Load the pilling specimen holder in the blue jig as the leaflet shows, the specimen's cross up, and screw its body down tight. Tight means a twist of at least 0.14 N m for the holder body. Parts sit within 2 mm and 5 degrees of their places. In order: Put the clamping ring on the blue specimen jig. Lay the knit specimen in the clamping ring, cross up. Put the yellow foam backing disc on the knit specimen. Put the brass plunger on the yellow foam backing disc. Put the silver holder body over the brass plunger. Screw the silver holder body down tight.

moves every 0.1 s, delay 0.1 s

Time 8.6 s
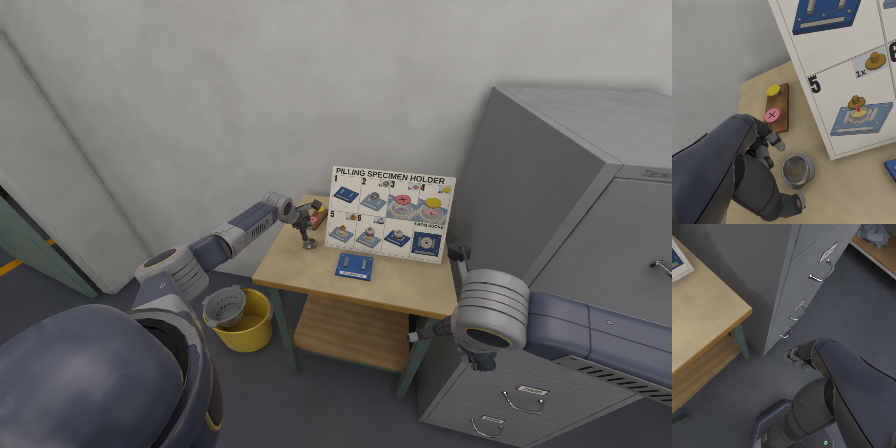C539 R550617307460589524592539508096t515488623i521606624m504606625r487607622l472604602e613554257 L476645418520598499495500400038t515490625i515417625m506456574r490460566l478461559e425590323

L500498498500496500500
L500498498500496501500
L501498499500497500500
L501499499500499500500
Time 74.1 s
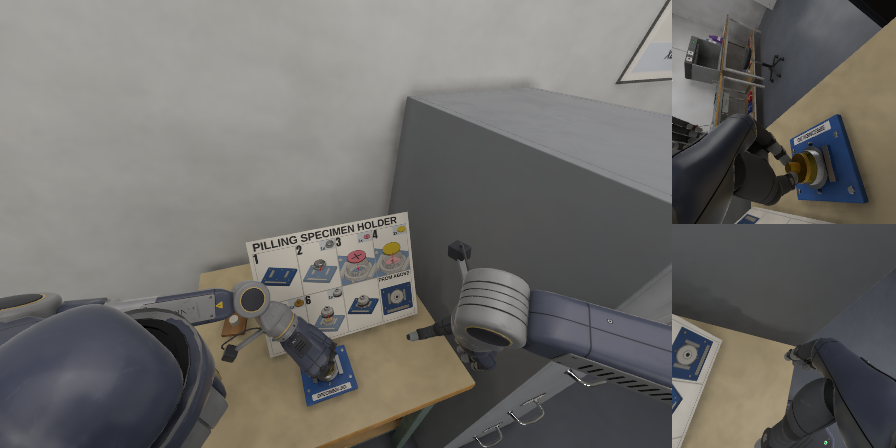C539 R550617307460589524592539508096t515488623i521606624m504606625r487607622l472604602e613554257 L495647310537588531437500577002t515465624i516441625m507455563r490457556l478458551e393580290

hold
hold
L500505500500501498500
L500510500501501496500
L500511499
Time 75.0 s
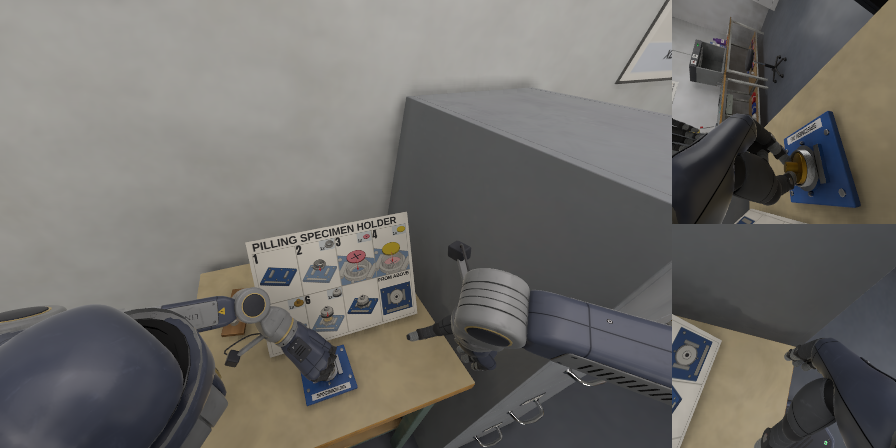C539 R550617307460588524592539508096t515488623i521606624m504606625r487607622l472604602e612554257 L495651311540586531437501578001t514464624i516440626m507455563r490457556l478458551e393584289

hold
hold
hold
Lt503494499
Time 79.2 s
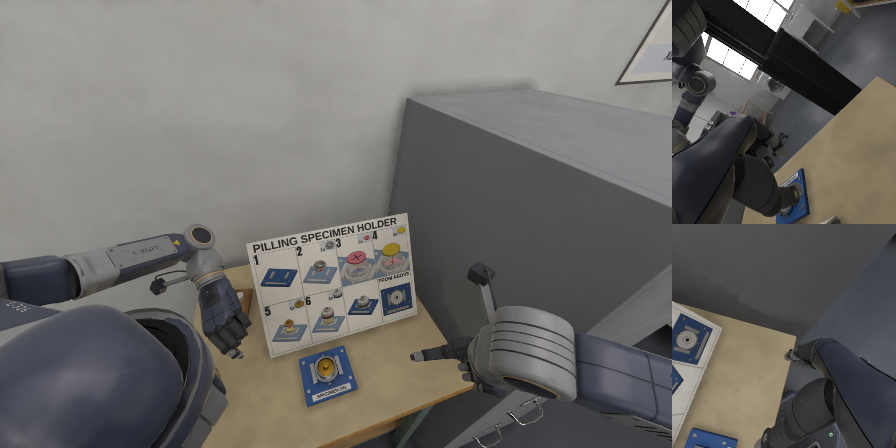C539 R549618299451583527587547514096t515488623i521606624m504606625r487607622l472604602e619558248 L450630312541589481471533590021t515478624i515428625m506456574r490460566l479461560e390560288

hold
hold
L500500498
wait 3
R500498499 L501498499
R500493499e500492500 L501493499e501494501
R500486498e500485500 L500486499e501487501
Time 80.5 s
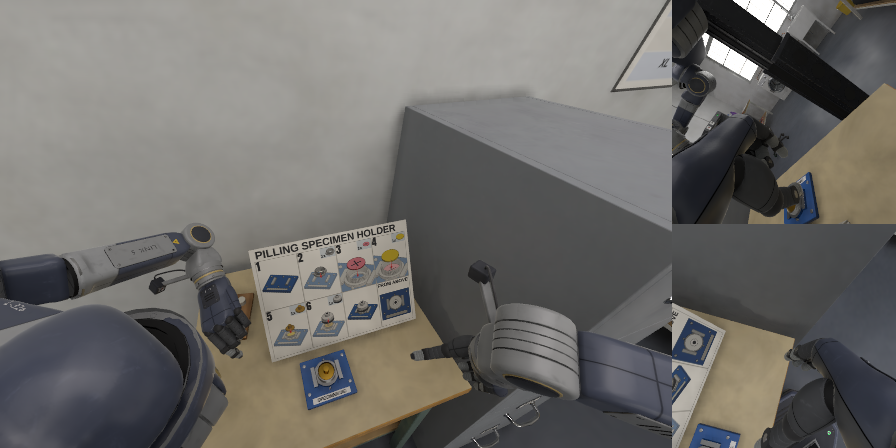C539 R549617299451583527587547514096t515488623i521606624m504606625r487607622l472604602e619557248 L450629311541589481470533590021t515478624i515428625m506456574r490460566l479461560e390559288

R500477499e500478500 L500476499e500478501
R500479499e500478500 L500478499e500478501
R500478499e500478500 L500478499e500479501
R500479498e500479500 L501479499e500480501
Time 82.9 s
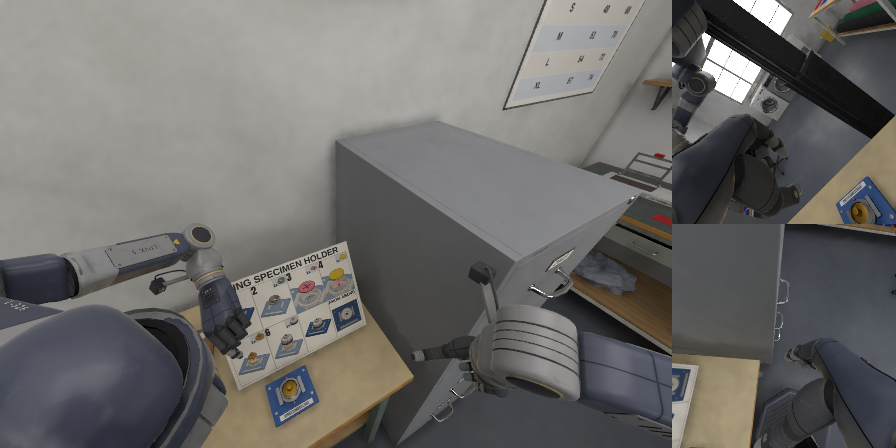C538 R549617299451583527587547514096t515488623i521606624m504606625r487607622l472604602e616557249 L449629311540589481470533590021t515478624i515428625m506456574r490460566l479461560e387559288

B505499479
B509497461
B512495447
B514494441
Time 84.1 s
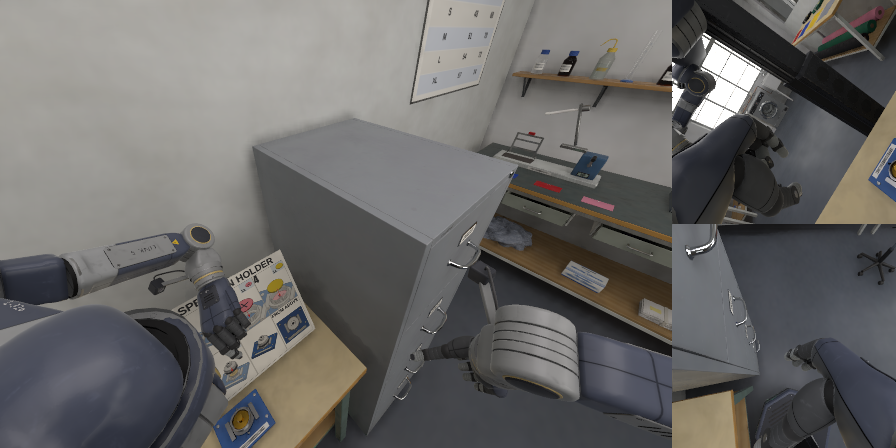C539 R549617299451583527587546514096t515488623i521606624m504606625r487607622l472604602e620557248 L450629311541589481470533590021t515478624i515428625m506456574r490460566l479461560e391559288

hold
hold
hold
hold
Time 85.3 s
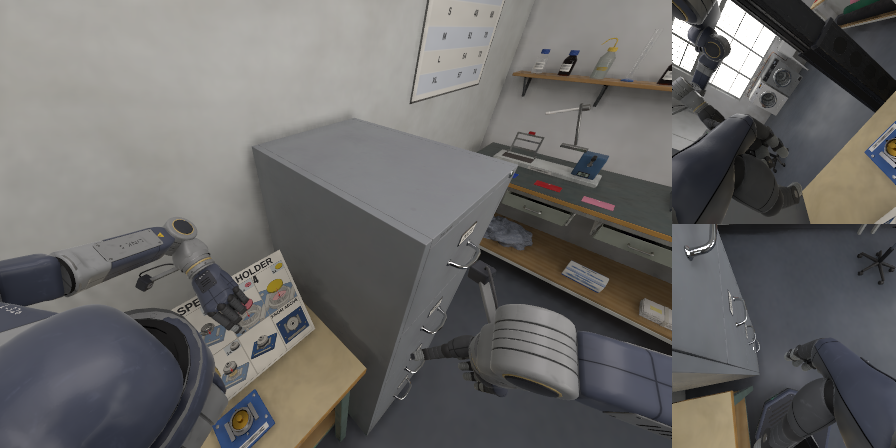C539 R549617299451583527587547514096t515488623i521606624m504606625r487607622l472604602e619557248 L445629326542591493445531578021t515478624i515428625m506456574r490460566l479461560e390560287

L493487531500482502500
L493486530500482502500
L492486530500482502500
L490487529500483503500
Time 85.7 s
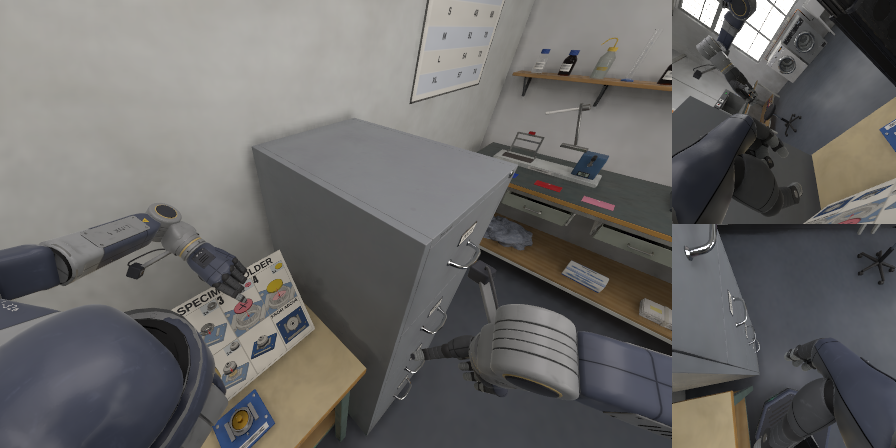C539 R549617299451583527587547514096t515488623i521606624m504606625r487607622l472604602e619557248 L442624340539592504425529560021t515478624i515428625m506456574r490460566l479461560e390558288

L489489528500483503500
L487491527501482503500
L486494526501482503500
L484497524501482503500
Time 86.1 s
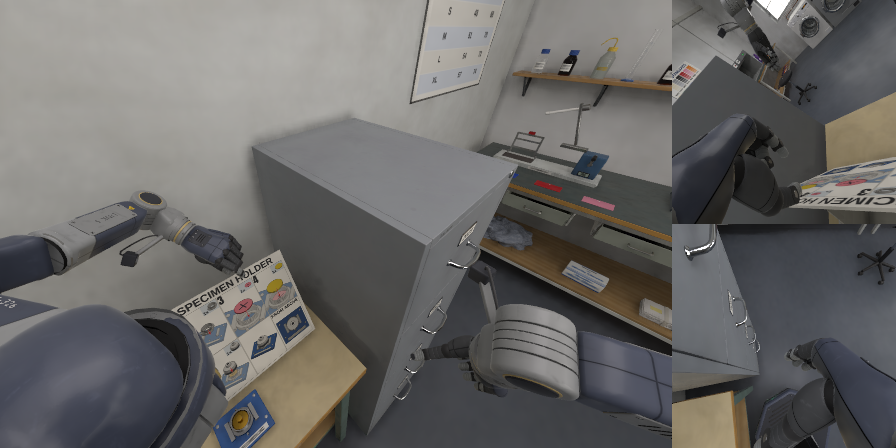C539 R549617299451583527587547514096t515488623i521606624m504606625r487607622l472604602e619557248 L436620353533594513411526538021t515478624i515428625m506456574r490460566l479461560e391556288

L482501523501483504500
L481505522501483505500
L480509521501483505500
L478514520501482505500
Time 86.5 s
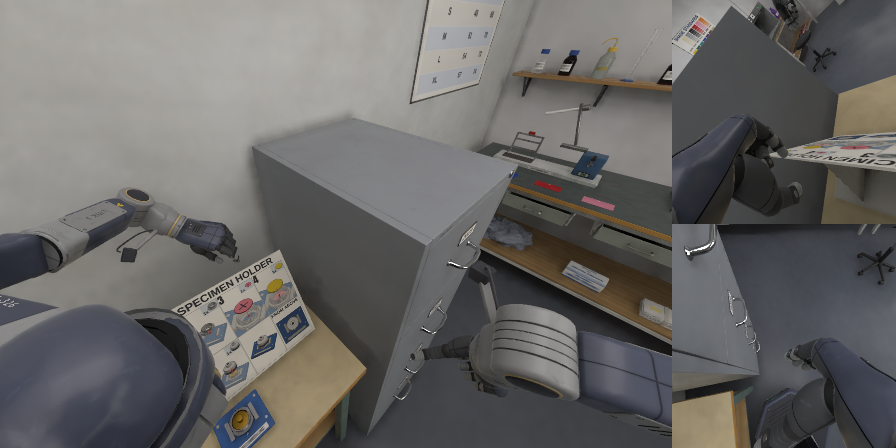C539 R549617299451583527587547514096t515488623i521606624m504606625r487607622l472604602e619557248 L428621365522595521403520514021t515478624i515428625m506456574r490460566l479461560e391556288

L478519519501483505500
L477526517500483506500
L477532516500483506500
L477538515500484506500
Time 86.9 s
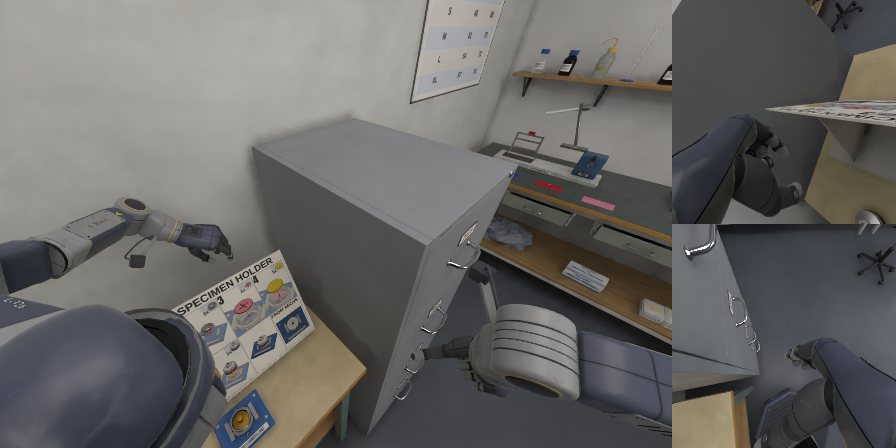C539 R549617299451583527587547514096t515488623i521606624m504606625r487607622l472604602e619557248 L417631374509596525401512488021t515478624i515428625m506456574r490460566l479461560e391558289

L479543513500485506500
L483547510500486505500
L486549508499487504500
L489550507499489504500
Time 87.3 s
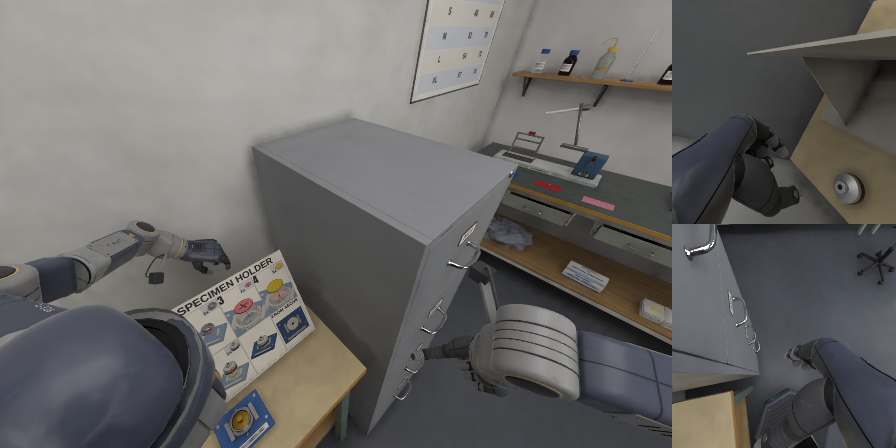C539 R549617299451583527587547514096t515488623i521606624m504606625r487607622l472604602e619557248 L408651379496597524406505466021t515478624i515428625m506456574r490460566l479461560e392568292

L492549505500491504500
L495543503500493503500
L497533502500494501500
L499518500500497501500
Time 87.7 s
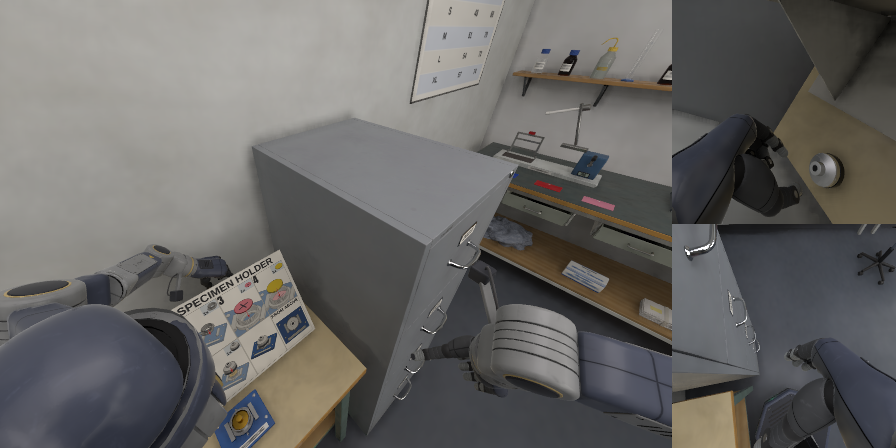C539 R549617299451583527587547514096t515488623i521606624m504606625r487607622l472604602e619557248 L404671382489597522411501454021t515478624i515428625m506456574r490460566l479461560e396580297

hold
hold
hold
hold
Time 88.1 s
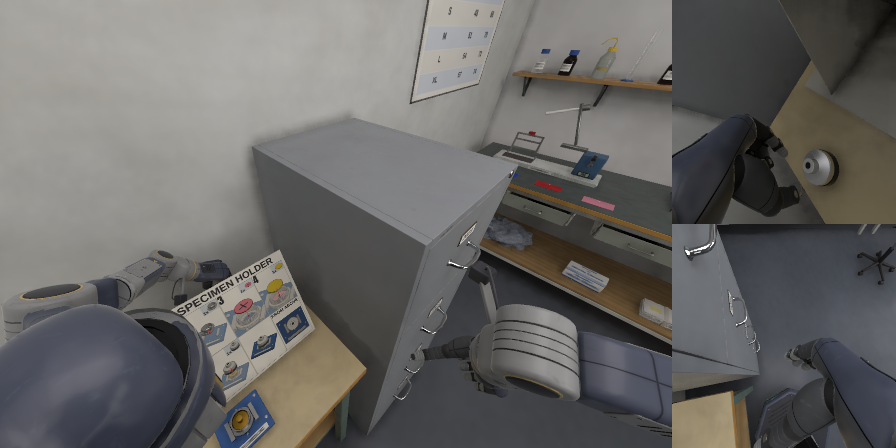C539 R549617299451583527587547514096t515488623i521606624m504606625r487607622l472604602e619557248 L404674382488597522412500453021t515478624i515428625m506456574r490460566l479461560e398584298

L501499499
hold
L502498500
hold
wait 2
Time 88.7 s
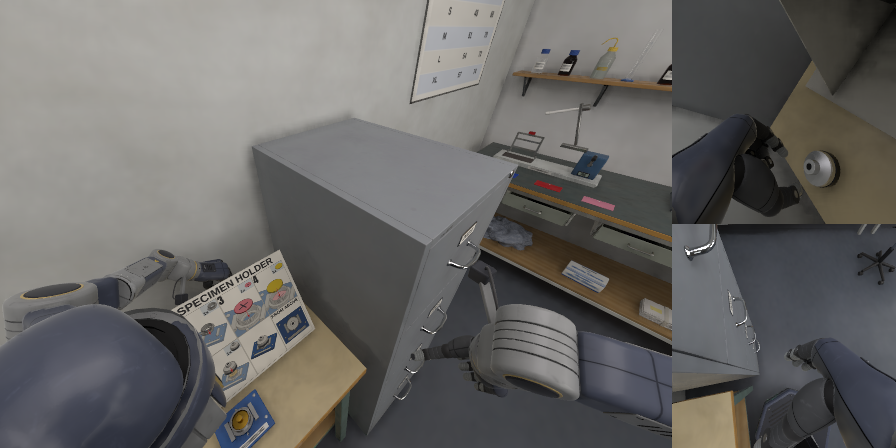C539 R549617299451583527587547514096t515488623i521606624m504606625r487607622l472604602e619557248 L404674383488597522412500453021t515478624i515428625m506456574r490460566l479461560e398584298

L502506499
L504513500
L505519500
L503521500
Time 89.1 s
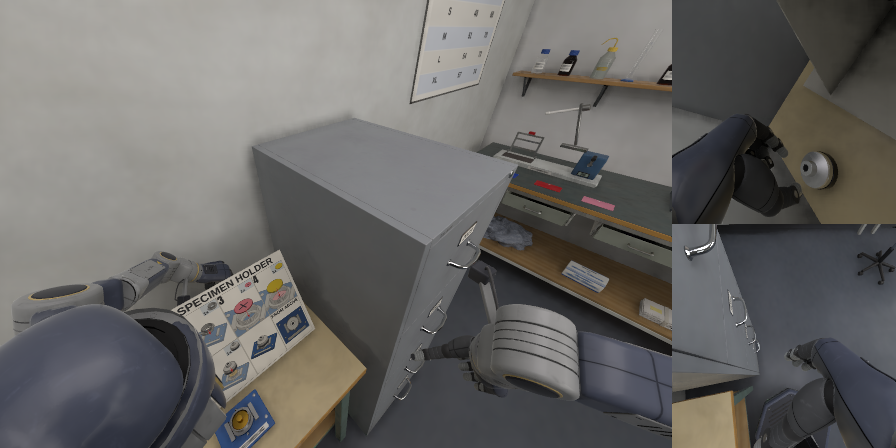C539 R549617299451583527587547514096t515488623i521606624m504606625r487607622l472604602e619557248 L405677383488597522412500453021t515478624i515428625m506456574r490460566l479461560e399586299

L502519500
L501513499
L500506498
L500501498
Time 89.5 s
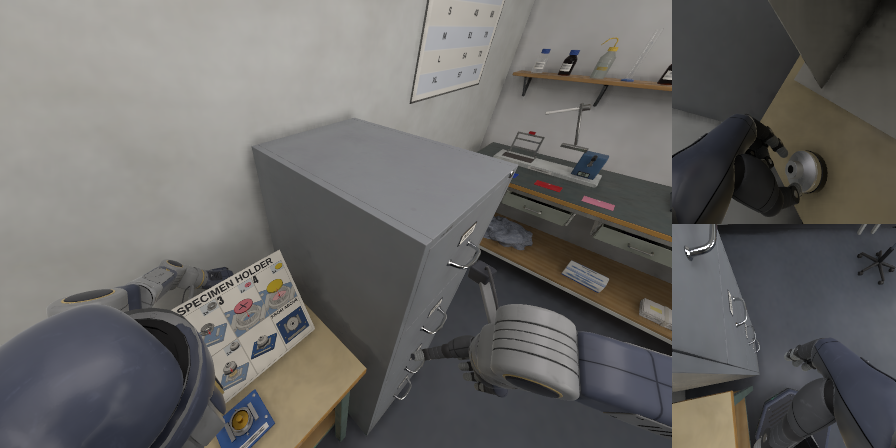C539 R549617299451583527587547514096t515488623i521606624m504606625r487607622l472604602e619557248 L406685383488597522412500453021t515478624i515428625m506456574r490460566l479461560e404592302

hold
hold
Lt500496501i500504500
Li500505500
Lt500495500i500505500
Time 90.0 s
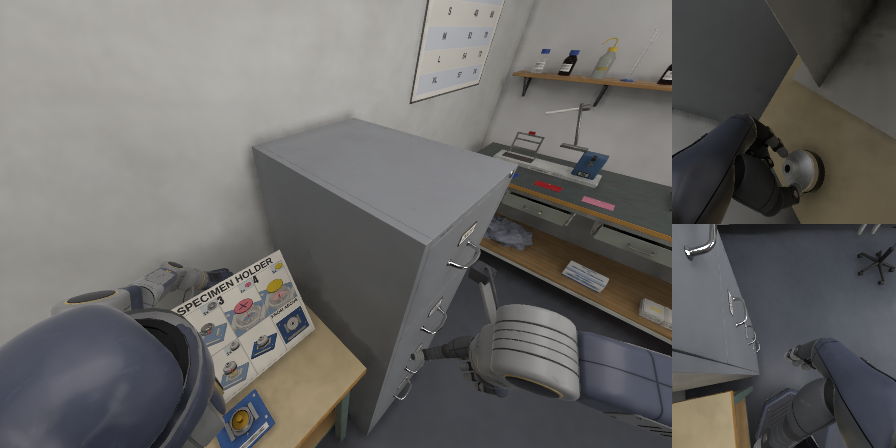C539 R549617299451583527587547514096t515488623i521606624m504606625r487607622l472604602e619557248 L406686383488597522412500453021t515478624i515429626m506456574r490460566l479461560e404593302

Lt500494500i500505500
Lt500494500i500505500
Li500505500
Lt500495500i500506500
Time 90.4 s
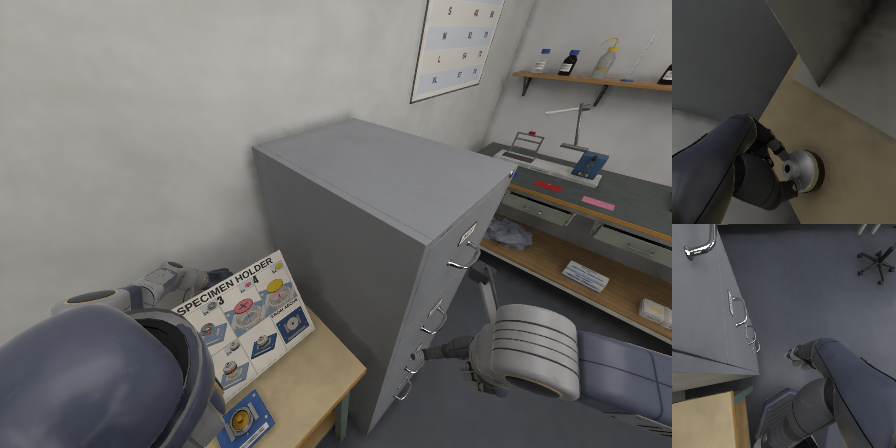C539 R549617299451583527587547514096t515488623i521606624m504606625r487607622l472604602e619557248 L406686383488597522412500453011t515471625i516435626m506456574r490460566l479461560e404593302

Lt500498499i500502499
Lt500494498i500506498m500500499r500500499l500500499
Lt500490497i501509497m500500497r500500497l501500497
Lt501488497i502511497
Lm500500497r500500497
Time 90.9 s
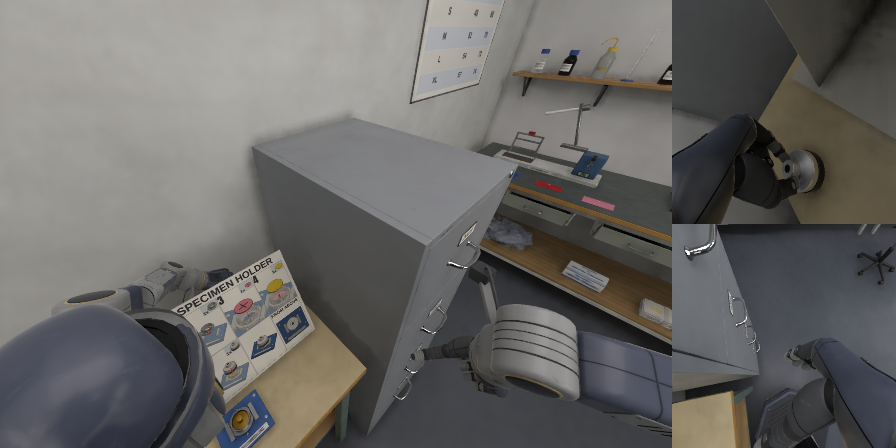C539 R549617299451583527587547514096t515488623i521606624m504606625r487607622l472604602e619557248 L406686383488597522412500453008t515470624i515438625m506456573r490459565l479461559e404593302

Lm500500497r500500497l501500497
Lm500500497
Lm500500497r500500497
Lm500500497r500500497l500500498
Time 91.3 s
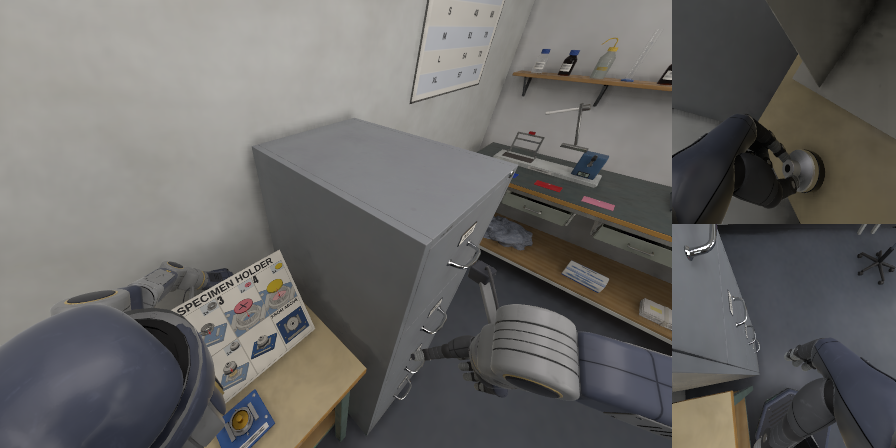C539 R549617299451583527587547514096t515488623i521606624m504606625r487607622l472604602e619557248 L406686383488597522412500453007t515469625i516438625m506456569r490460561l479461555e404593302

hold
Lm500500497r500499497l500500498
hold
Lm500500497l500499499
hold
Lm500499498r499499499l500499499
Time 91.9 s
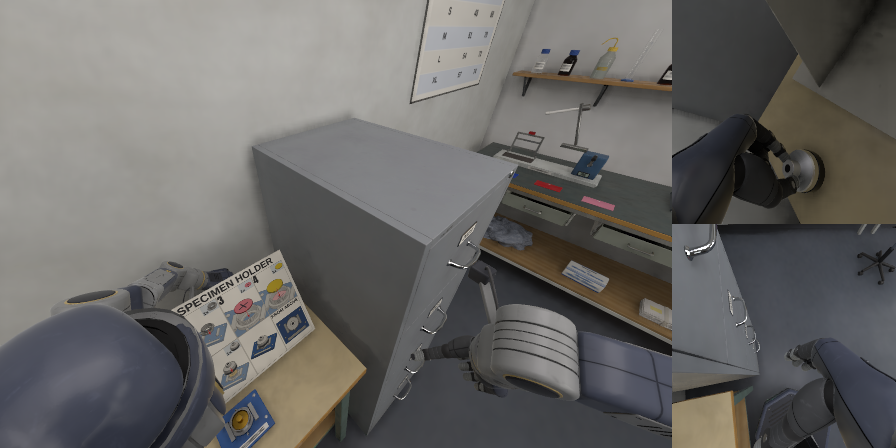C539 R549617299451583527587547514096t515488623i521606624m504606625r487607622l472604602e619557248 L406686383488597522412500453007t515469625i516438625m506456564r490459557l479460552e404593302

hold
L500492498
L499482498501502501500r500498499l500499499
L495479496502505504500
L492485493503508508500
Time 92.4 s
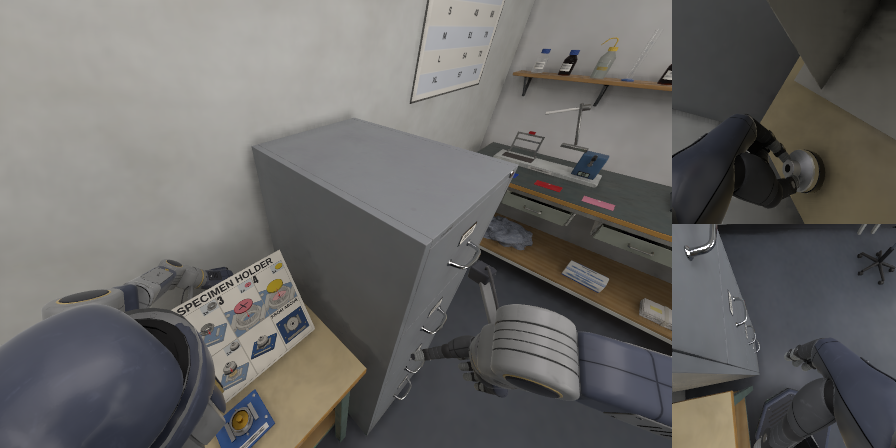C539 R549617299451583527587547514096t515488623i521606624m504606625r487607622l472604602e619557247 L406683383488597523411500454008t515469625i516438625m506455563r490458556l478459551e402590300

L488491490504511510500
L484494487505513511500
L482490483503514510500e490486490
L481481479500514510500e488477490
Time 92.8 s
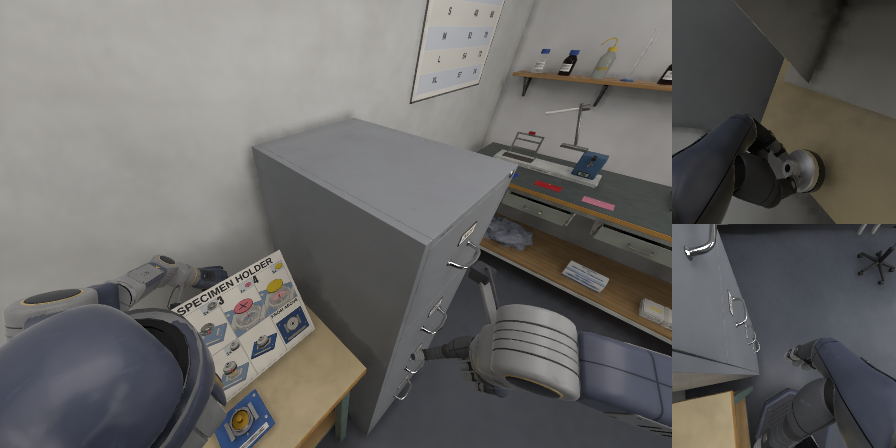C539 R549617299451583527587547514096t515488623i521606624m504606625r487607622l472604602e619557248 L400679380479593531406489468008t515469625i516438625m506455563r490457556l478458550e397585296

L482471476498514510500e487468488
L483462474497515510500e488460487
L485462476497513509500
L487470481497510508500
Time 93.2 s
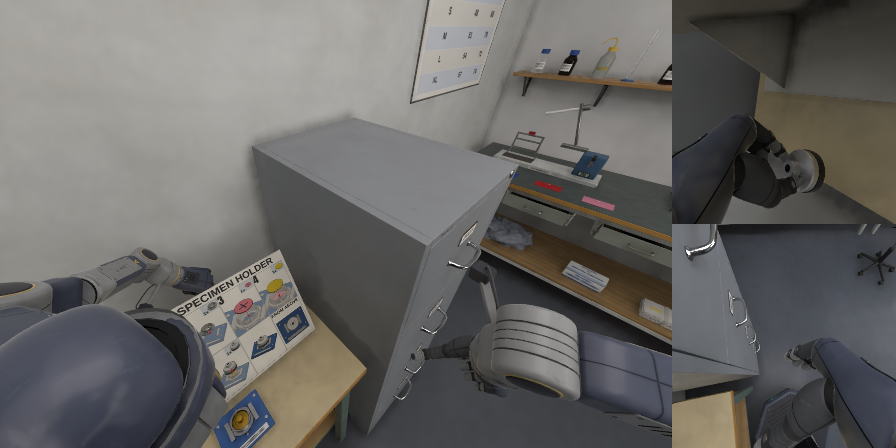C539 R550617299451583527587547514096t515488623i521606624m504606625r487607622l472604602e619557248 L392667370472589535404474489008t515469625i516438626m506455563r490457556l478458550e392571290

L492481488498507505500
L497491495
hold
hold
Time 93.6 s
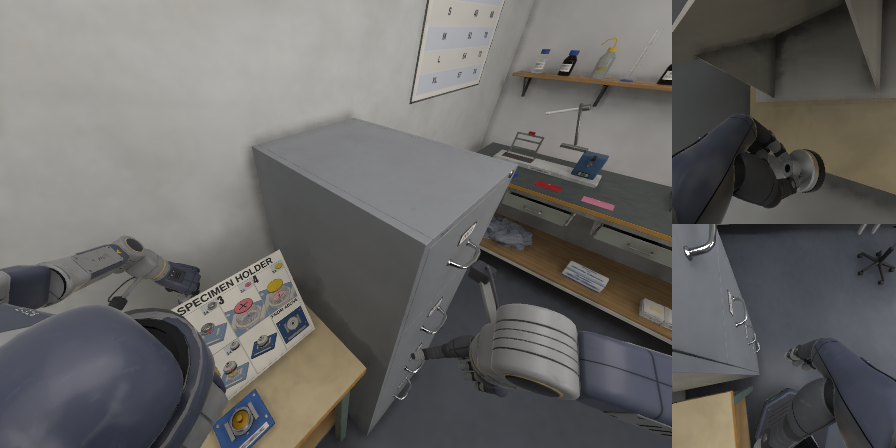C539 R550617299451583527587547514096t515488623i521606624m504606625r487607622l472604602e619557248 L388658365469588536406467500008t515469625i516438626m506455563r490457556l478458550e390563287

hold
B499499503
B496496512
B491492525
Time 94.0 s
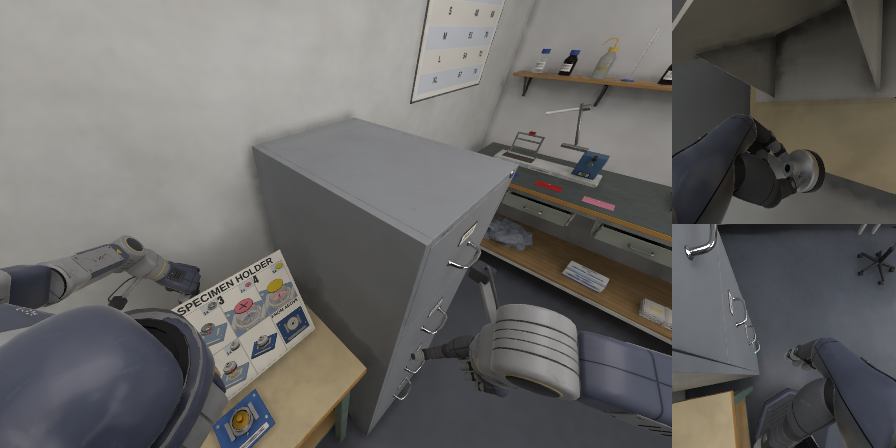C539 R550617299451583526587547514096t515488623i521606624m504606625r487607622l472604602e619557247 L388659365469588535406467500008t515469625i516438626m506455563r490457556l478458550e390563287

B486487538
L499497495501500500500 B482483549
B479479559
B476477566
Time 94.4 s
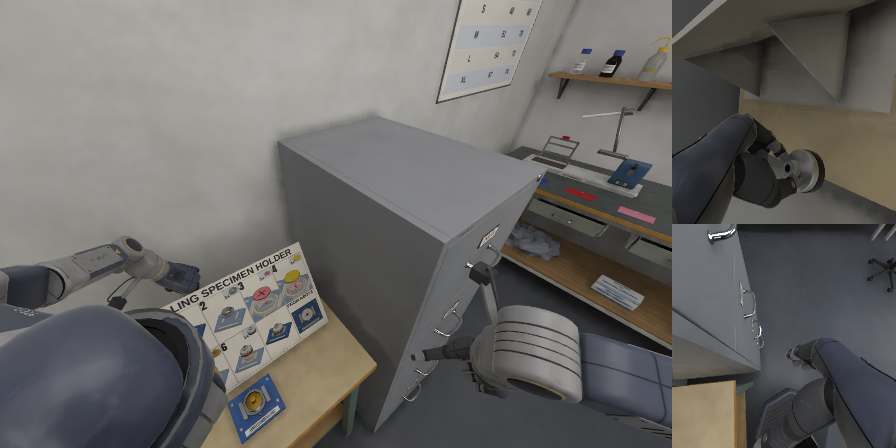C539 R550617298451583526587547514096t515488623i521606624m504606625r487607622l472604602e619557246 L387659364469588535406467500008t515469625i516438626m506455563r490457556l478458550e390562285

B474475571
B474474575
B474473576
B474474573
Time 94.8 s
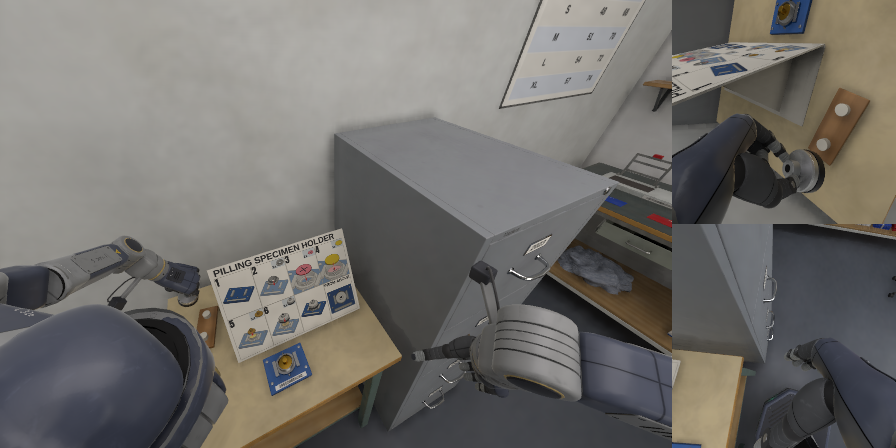C539 R550617299451583527587547514096t515488623i521606624m504606625r487607622l472604602e620557247 L388658365469588536406467500008t515469625i516438626m506455563r490457556l478458550e390563287

B476476568
B478479562
B481482554
B485485543
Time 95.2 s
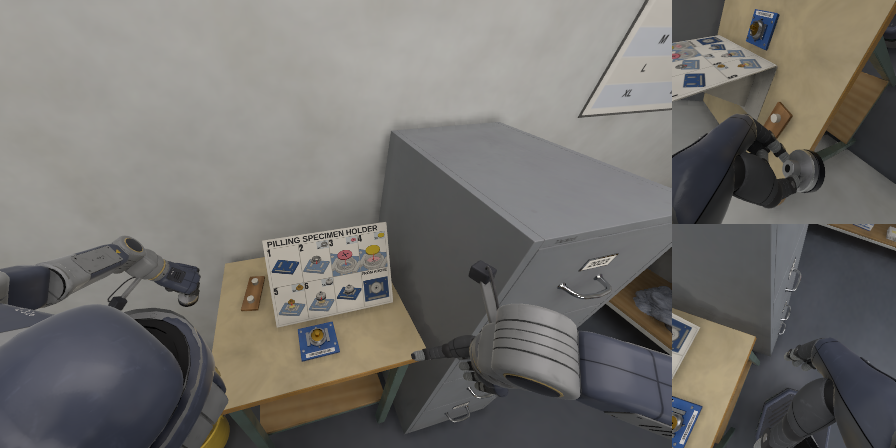C538 R550617299451583527587547514096t515488623i521606624m504606625r487607622l472604602e619557248 L388658366469588536406467500008t515469625i516438626m506455563r490457556l478458550e390563288

B489489531
B493494518
hold
hold
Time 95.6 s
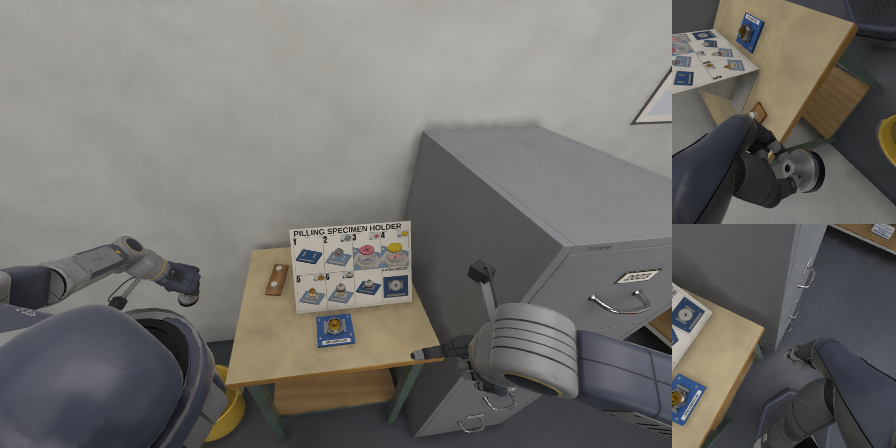C538 R549617300451583527587547514096t515488623i521606624m504606625r487607622l472604602e619557249 L387658366469588536406467500008t515469625i516438626m506455563r490457556l478458550e390563288

hold
hold
hold
hold
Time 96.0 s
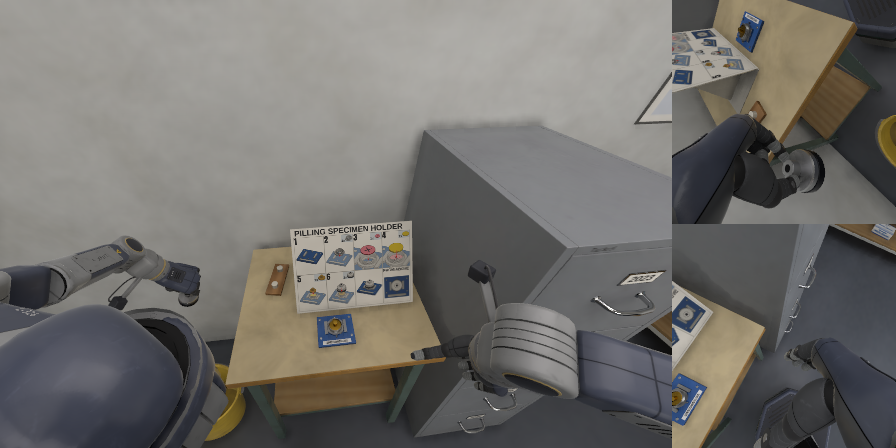C539 R550617299451583526587547514096t515488623i521606624m504606625r487607622l472604602e619557247 L388659365469588536406467500008t515469625i516438626m506455563r490457556l478458550e390563286

hold
L501499499
Lt502489497i501511497
hold
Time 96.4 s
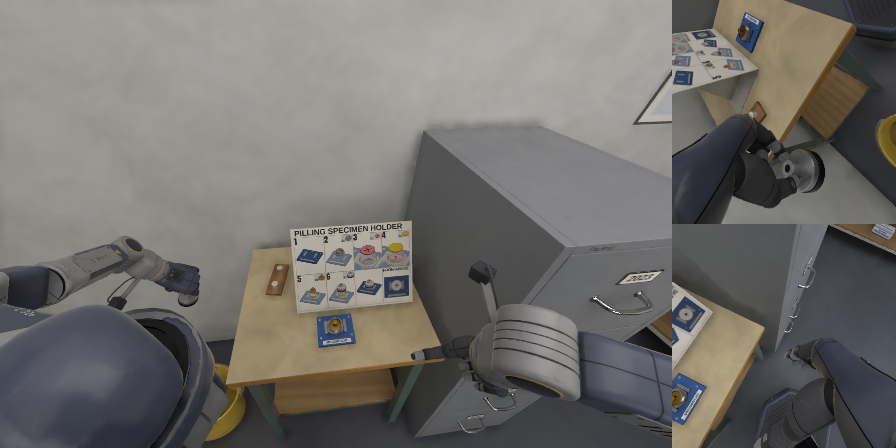C539 R550617299451583527587547514096t515488623i521606624m504606625r487607622l472604602e619557248 L387658365469588536406467500008t515469625i516438626m506455563r490457556l478458550e390563287

L505499498
L516500497500502499500
L529502497499504497500
L541504497499505496500
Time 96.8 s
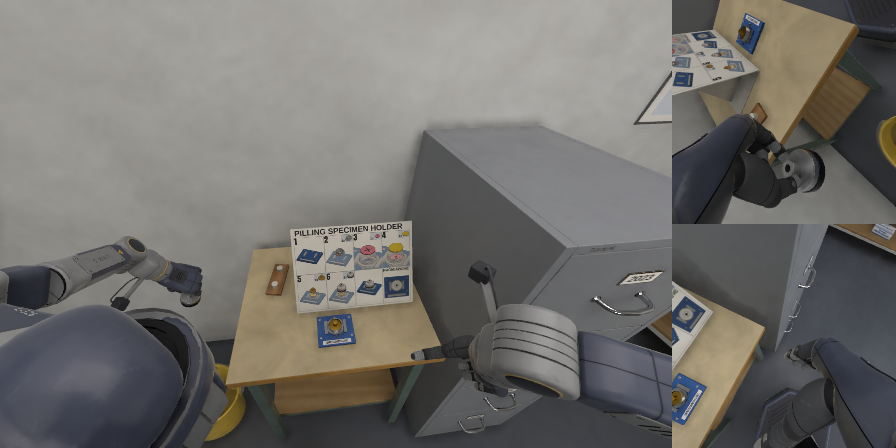C539 R550617299451583527587547514096t515488623i521606624m504606625r487607622l472604602e619557248 L391659365470588536405467501008t516469625i516438626m506455563r490457556l478458550e390562287

L548506498499505496500
L550506498498505496500
L551506498498505495500
L551505498498506495500
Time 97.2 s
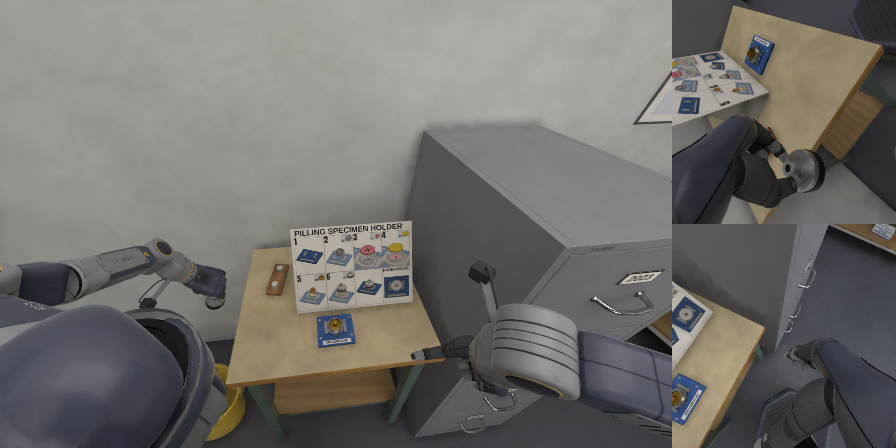C539 R550617299451583527587547514096t515488623i521606624m504606625r487607622l472604602e619557248 L410662365478591536404473509008t516469625i516438626m506455563r490457556l478458550e391562290

L552505497499506496500
L552505496498505496500
L551505496498506495500
L551504496498506496500
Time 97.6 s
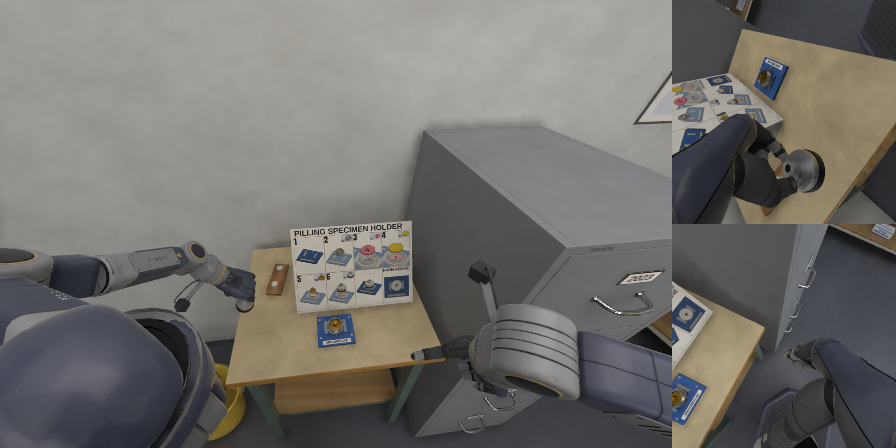C539 R549617299451583527587547514096t515488623i521606624m504606625r487607622l472604602e619557248 L433665364487593534404480518008t516469625i516438626m506455563r490457556l478458550e394564298

L551504495498506496500
L551504495498507496500
L552504494498507496500
L552504494498507496500t500489497
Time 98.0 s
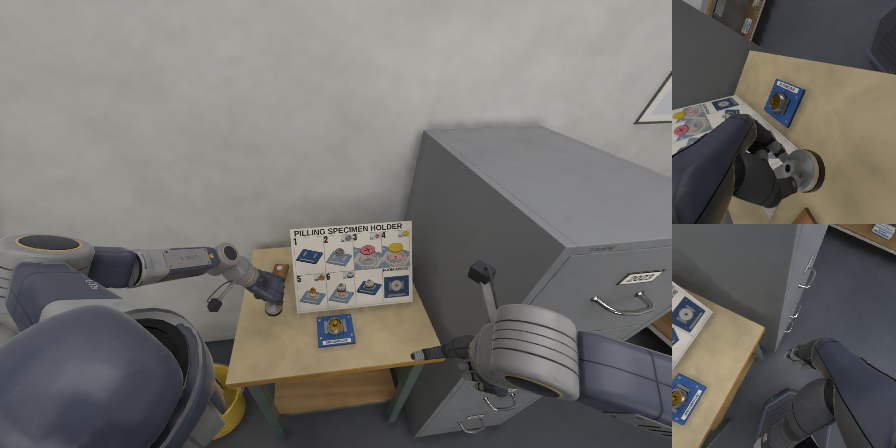C539 R549617299451583527587547514096t515488623i521606624m504606625r487607622l472604602e619557248 L455667362496595532405486528008t516469625i516438626m506455563r490457556l478458550e400566307

L551504493497507497500
L550503493497507497500
L550504492498508497500
L550505491497509497500
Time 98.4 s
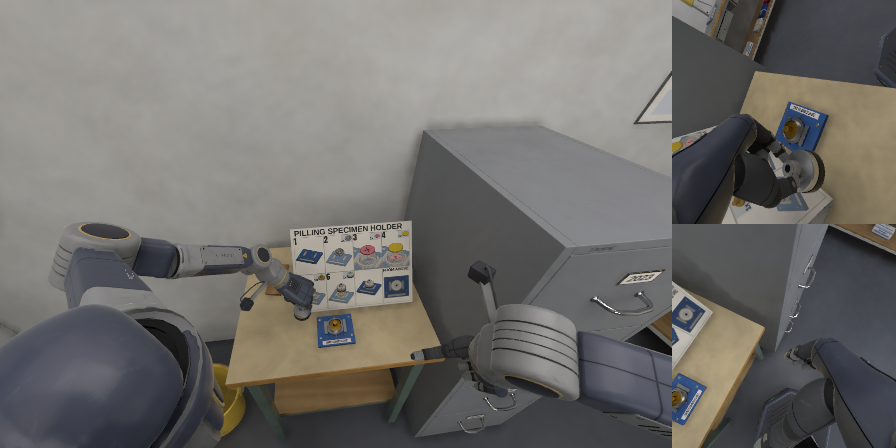C539 R549617299451583527587547514096t515488623i521606624m504606625r487607622l472604602e619557248 L478669360503596528408492538008t516469625i516438626m506455563r490457556l478458550e409570317

L546505492497508497500
L537505494497507497500
L525505495498506497500
L512502497
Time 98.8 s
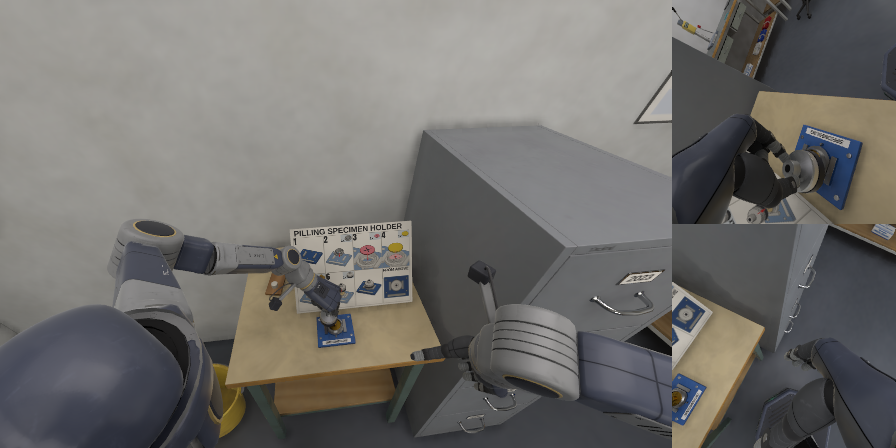C539 R549617299451583527587547514096t515488623i521606624m504606625r487607622l472604602e618557248 L497672357510597522413498549008t516469625i516438626m506455563r490457556l478458550e421576325

hold
hold
hold
hold
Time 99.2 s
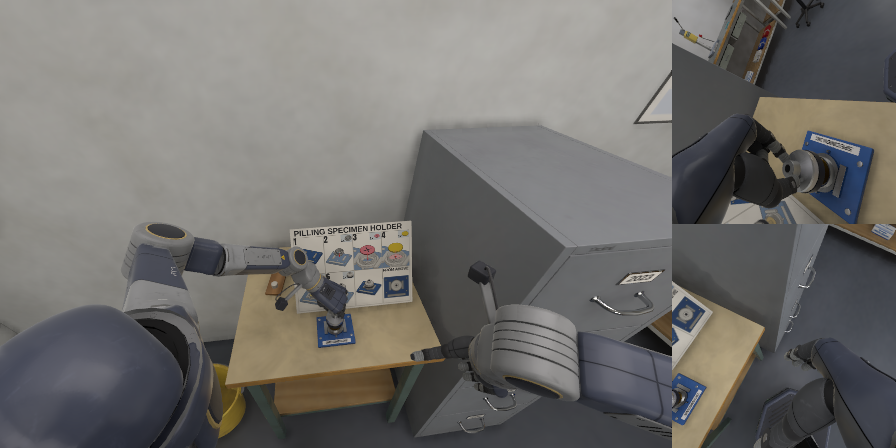C539 R549617299451583527587547514096t515488623i521606624m504606625r487607622l472604602e619557248 L500673356513597521414500552008t516469625i516438626m506455563r490457556l478458550e423577326

hold
hold
L499499499
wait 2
L500499499t499490497
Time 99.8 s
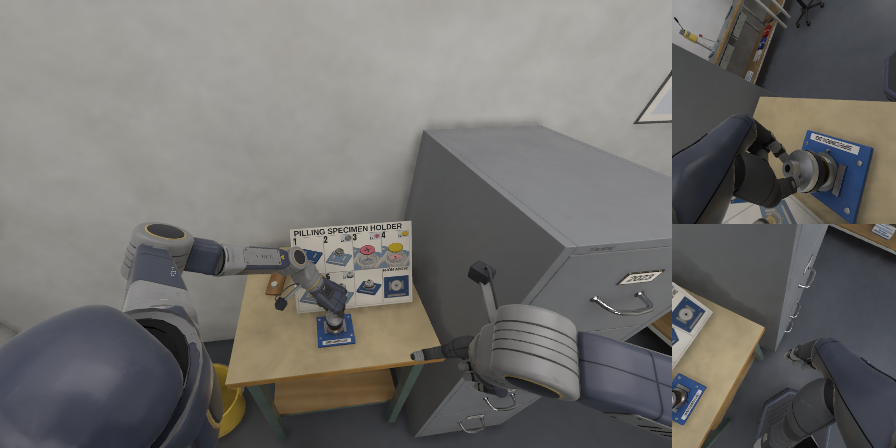C539 R549617299451583527587547514096t515488623i521606624m504606625r487607622l472604602e619557248 L500673356513597521414500552008t516469625i516438626m506455563r490457556l478458550e422577326

hold
L501503498
L501507497
L501509497
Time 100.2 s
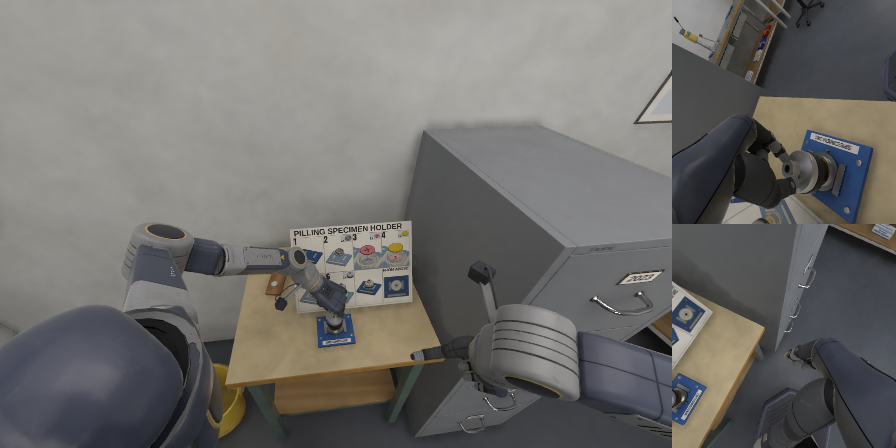C539 R549617299451583527587547514096t515488623i521606624m504606625r487607622l472604602e619557248 L500674356513597521414500551008t514469624i516438626m506455563r490457556l478458550e423578326

L500509498
L500509499
L500508499
L501504498t502489497
